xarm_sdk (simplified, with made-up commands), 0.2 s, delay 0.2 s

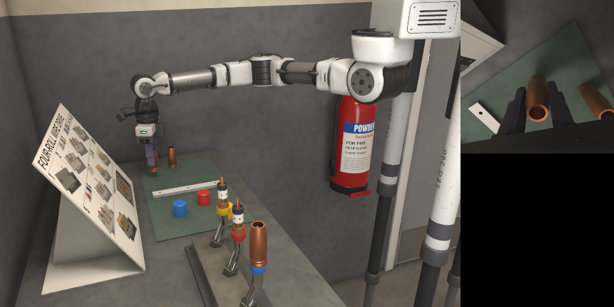R 830 -145 59, 0 0 -100, 0 -100 0, 26. Base. Camera 534 868 494, 5 -92 -38, -100 -5 -3
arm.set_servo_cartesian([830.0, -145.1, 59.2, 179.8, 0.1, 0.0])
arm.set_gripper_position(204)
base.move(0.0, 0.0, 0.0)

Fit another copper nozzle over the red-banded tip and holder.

arm.set_servo_cartesian([790.9, -78.7, 116.4, 179.9, 0.2, 0.0])
arm.set_gripper_position(144)
base.move(-0.1, 0.1, 0.0)
